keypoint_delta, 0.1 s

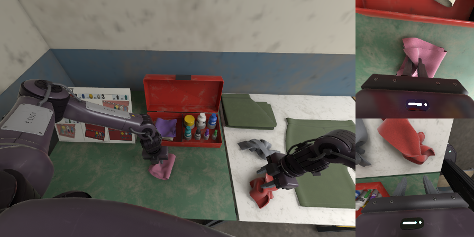R 330 624 191, -25 97 1, -3 0 -100, 44. L -93 743 312, 7 100 0, 100 -7 -4, 13. Base. Head 17 52. Camera 758, 0 79 62, 100 0 0

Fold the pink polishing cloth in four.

R500500500 L501503500499499498508499498 B500500500 E500500
